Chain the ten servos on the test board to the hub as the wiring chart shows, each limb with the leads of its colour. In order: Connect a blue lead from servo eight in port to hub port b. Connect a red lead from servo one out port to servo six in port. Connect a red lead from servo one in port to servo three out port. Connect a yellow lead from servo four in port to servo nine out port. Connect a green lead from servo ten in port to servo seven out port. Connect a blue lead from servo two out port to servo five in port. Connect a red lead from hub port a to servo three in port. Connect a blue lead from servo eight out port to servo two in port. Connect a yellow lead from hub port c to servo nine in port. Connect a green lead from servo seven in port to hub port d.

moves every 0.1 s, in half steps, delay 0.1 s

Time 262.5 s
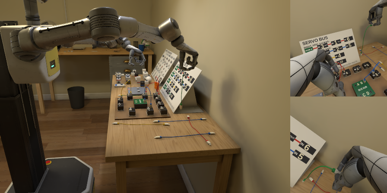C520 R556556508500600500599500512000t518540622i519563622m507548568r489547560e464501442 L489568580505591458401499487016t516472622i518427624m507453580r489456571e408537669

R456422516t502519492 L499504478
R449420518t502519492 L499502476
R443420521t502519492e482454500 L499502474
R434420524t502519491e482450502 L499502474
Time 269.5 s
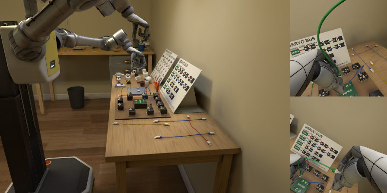C520 R496529526498599515599500513000t518540622i519563623m507548568r489547560e449481425 L491565560502593464401497487000t518461622i519437623m507452568r489454560e427535655

R500584486532500504500t502519491 L497408510524500499500t502474487
R499596496534500504500t502519492 L499404492526500501500t502474487
R497602508536500505500t502519492e509594461 L501404480528500504500t502474487
R496602518536500505500t502519492 L501410474528500504500t502474487
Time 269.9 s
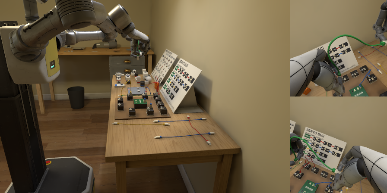C520 R496544524495594534599500513000t518540622i519563622m507548568r489547560e449494417 L491549562503597477401500487000t518461622i519438623m507452568r489454560e431522651

R492596529534500504500t502519492 L501418474524500503500t502474487
R491590541534500504500t502519492 L499430474520500503500t502474487
R492580547532500502500t502518492i503483491 L499440476516500502500t502474487
R492564545526500501500t502518492 L499456480512500502500t502474487
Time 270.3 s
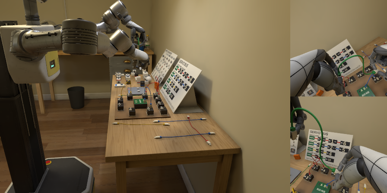C520 R495565532492582557599501513000t518540622i519563623m507548568r489547560e452521413 L492532557501600495401500487000t518461622i519438623m507452568r489454560e439504637

R493546535518502502500t501512495i500489494 L500468486508500501500t502474487
R495526524512502502500t500503499i496497499e505544509 L499482492t502474487
R496510512t500499500i498500500 L498490498t502474487
R497502506i499501500 Lt502474487
